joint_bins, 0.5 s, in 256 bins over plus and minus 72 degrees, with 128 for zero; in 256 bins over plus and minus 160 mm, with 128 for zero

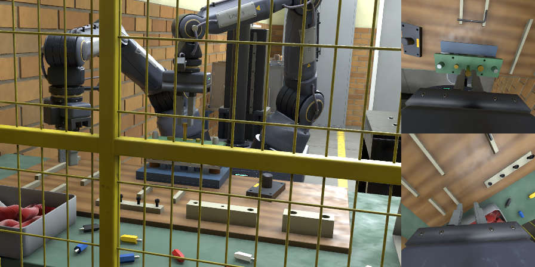R joints 5 56 20 44 -36 86 -140, 645 -230 105, 0 0 -100, 49 87 0, 26. L joints -36 35 11 90 -21 72 55, 390 -52 158, 0 0 -100, 0 -100 0, 13. Torso joints 480. Base. Camera 1566 296 376, -95 -25 -20, -26 96 4

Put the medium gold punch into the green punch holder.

128 128 128 128 128 128 128 60 129 132 126 134 126 119 129 1 128 128 128 128
